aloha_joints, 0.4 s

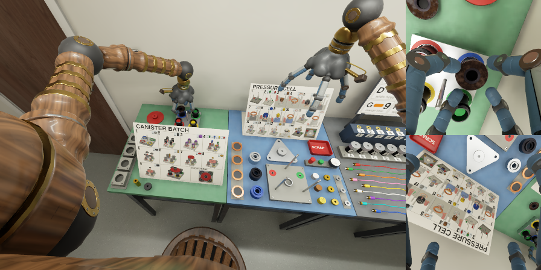R joints 35 74 -63 90 72 -116 -43, 750 -215 1237, 0 0 -100, 0 100 0, 195, tips 0 -110 179, 109 0 179, 0 109 179, -109 0 179. L joints 40 89 -122 77 84 -63 -64, 776 375 941, 5 18 -98, 27 94 19, 63, tips 0 42 179, 37 -2 177, -2 -41 179, -41 2 179. Torso joints 487. Base. Camera 107 22 1721, 54 18 -82, 31 -95 0
[0.697, 1.546, -2.124, 1.352, 1.472, -1.100, -1.119, 0.32, 0.000, 0.042, 0.179, 0.037, -0.002, 0.177, -0.002, -0.041, 0.179, -0.041, 0.002, 0.179, 0.618, 1.283, -1.103, 1.575, 1.249, -2.017, -0.758, 1.00, 0.000, -0.110, 0.179, 0.109, 0.000, 0.179, 0.000, 0.109, 0.179, -0.109, 0.000, 0.179, 0.487, 0.000, 0.000, 0.000]

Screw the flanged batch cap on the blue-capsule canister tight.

[0.690, 1.537, -2.110, 1.330, 1.485, -1.133, -0.993, 0.33, 0.000, 0.042, 0.179, 0.043, 0.001, 0.179, 0.001, -0.042, 0.179, -0.042, 0.000, 0.179, 0.619, 1.281, -1.104, 1.577, 1.248, -2.016, -0.758, 1.00, 0.000, -0.110, 0.179, 0.109, 0.000, 0.179, 0.000, 0.109, 0.179, -0.109, 0.000, 0.179, 0.488, 0.000, 0.000, 0.001]
